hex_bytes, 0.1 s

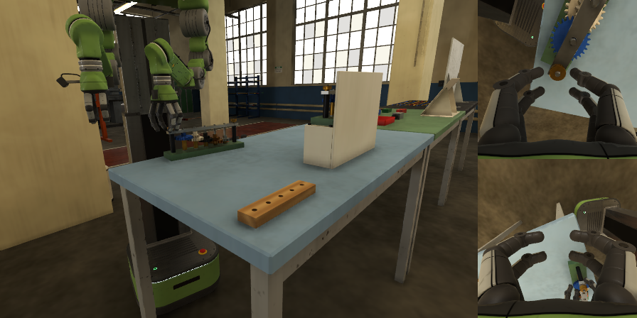R -421 97 794, 1 100 1, -40 0 92, 35, tips 18 -26 130, 18 25 131, -18 25 131, -18 -25 131. L -264 138 943, 0 100 0, 87 0 -49, 40, tips 18 27 146, 18 -29 146, -18 -30 147, -18 29 146. Base. Camera 1118, -1 27 96, 100 3 0

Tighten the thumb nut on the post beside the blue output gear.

800800800800800800B8A800800800800800800800800800800800800800800800800800800BED8007C37ED8008417ED80084A7E78007BC7ED800800800
